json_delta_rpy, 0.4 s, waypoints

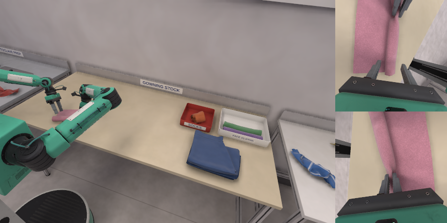R 572 -42 32, -30 16 -94, 91 34 -23, 10. L 522 118 68, -27 -37 -89, -86 -32 39, 58. Base. Camera -225 -852 901, 76 18 -62, 28 -96 7

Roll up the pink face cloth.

{"right": {"position": {"x": 5.0, "y": 2.5, "z": 0.6}, "rotation": {"roll": -6.5, "pitch": 15.6, "yaw": -1.0}, "grip": 0.07}, "left": {"position": {"x": 4.1, "y": 1.7, "z": 2.6}, "rotation": {"roll": 8.2, "pitch": -20.4, "yaw": -1.2}}}
